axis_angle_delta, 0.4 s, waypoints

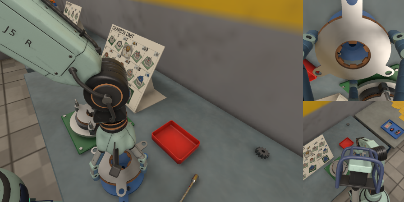R 356 -35 65, 0 1 -100, -77 63 1, 124, tips 0 -71 148, 61 35 148, -60 34 149. Base. Camera 350 -281 465, 28 73 -62, 94 -33 3

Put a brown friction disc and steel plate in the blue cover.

position: 0.1 -0.6 -2.3; rotation: -0.77 -0.25 0.59 0.8; gripper: 10.9; thumb: 0.0 1.7 0.2; index: -2.3 -1.7 0.2; middle: 2.2 -1.3 0.2
base: 0.0 0.0 0.0
